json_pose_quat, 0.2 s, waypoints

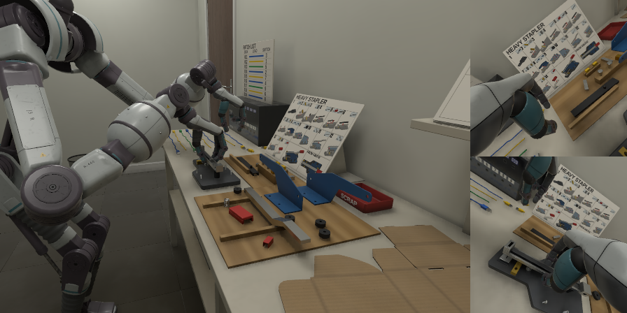R 587 -118 64, 3 3 -100, 98 20 3, 17, tips 21 39 152, 30 75 154, 6 77 154. L 698 59 135, 0 0 -100, -100 0 0, 18, tips 21 -31 153, 23 -85 155, 8 -55 93. Camera 534 -1143 385, 14 95 -30, 99 -14 0
{"right": {"position": [0.587, -0.118, 0.064], "rotation": [0.001, -0.634, -0.773, -0.021], "gripper": 0.017, "thumb": [0.021, 0.039, 0.152], "index": [0.030, 0.075, 0.154], "middle": [0.006, 0.077, 0.154]}, "left": {"position": [0.698, 0.059, 0.135], "rotation": [0.001, -0.708, 0.707, 0.000], "gripper": 0.018, "thumb": [0.021, -0.031, 0.153], "index": [0.023, -0.085, 0.155], "middle": [0.008, -0.055, 0.093]}}

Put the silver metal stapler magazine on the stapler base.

{"right": {"position": [0.587, -0.118, 0.061], "gripper": 0.002, "thumb": [0.025, 0.064, 0.143], "index": [0.029, 0.056, 0.147], "middle": [0.006, 0.069, 0.150]}, "left": {"gripper": 0.019, "thumb": [0.022, -0.031, 0.153], "index": [0.023, -0.084, 0.155], "middle": [0.008, -0.054, 0.092]}}
